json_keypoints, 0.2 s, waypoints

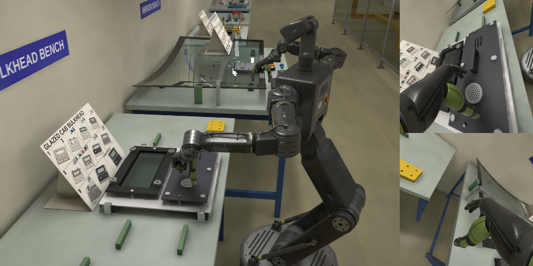R 378 -396 199, 0 0 -100, 98 18 0, 81, tips 15 -1 125, 24 94 126, 7 95 125, -10 40 66, -21 40 59. L 252 558 104, 0 0 -100, -81 59 0, 96, tips 16 13 123, 24 -107 124, 6 -101 126, -10 -40 66, -21 -39 60. Base. Camera -417 1529 846, 48 -76 -43, -85 -53 -1
{"right": {"points": [377.3, -396.0, 318.6, 328.2, -405.1, 198.4, 427.3, -386.9, 198.8], "thumb": [15.2, -1.2, 124.6], "index": [23.7, 94.4, 126.0], "middle": [6.6, 94.6, 125.5], "ring": [-10.2, 39.9, 66.3], "little": [-21.1, 39.5, 59.2]}, "left": {"points": [252.2, 558.4, 224.4, 205.5, 592.6, 104.4, 299.3, 524.3, 104.5], "thumb": [15.6, 12.5, 122.8], "index": [24.3, -107.3, 123.5], "middle": [6.0, -100.8, 126.5], "ring": [-9.6, -39.9, 65.8], "little": [-21.3, -39.0, 60.0]}, "base": [0.0, 0.0, 0.000]}

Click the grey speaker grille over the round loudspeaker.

{"right": {"points": [377.3, -396.2, 318.5, 328.2, -405.2, 198.3, 427.2, -387.1, 198.7], "thumb": [15.4, -1.8, 124.6], "middle": [6.6, 94.4, 125.5], "ring": [-10.3, 39.9, 66.2], "little": [-20.9, 39.5, 59.2]}, "left": {"points": [252.6, 558.6, 258.3, 206.0, 592.8, 138.1, 299.9, 524.6, 138.4], "thumb": [15.5, 13.0, 122.9], "index": [23.7, -105.4, 124.3], "middle": [6.0, -106.7, 125.7], "ring": [-9.7, -40.0, 65.7], "little": [-21.1, -39.2, 60.2]}}
